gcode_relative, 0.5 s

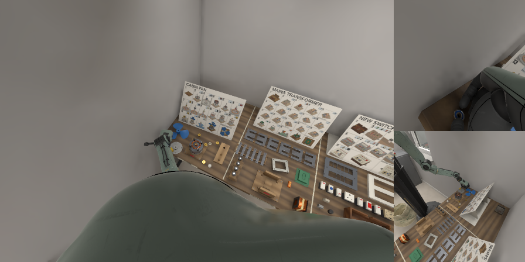R 684 29 0, 3 9 -100, 94 -35 0, 11, tips 22 35 129, 23 78 131, 8 53 89, -13 49 80. Base. Head -17 57. Camera 96 -21 1001, 52 -16 -84, -30 -95 0

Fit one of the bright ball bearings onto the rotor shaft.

G91 G1 X0.0 Y0.0 Z0.0 A0.0 B0.0 C0.0 S3.6
M100 (thumb) 0.1 1.2 0.0
M100 (index) 1.1 -5.3 0.1
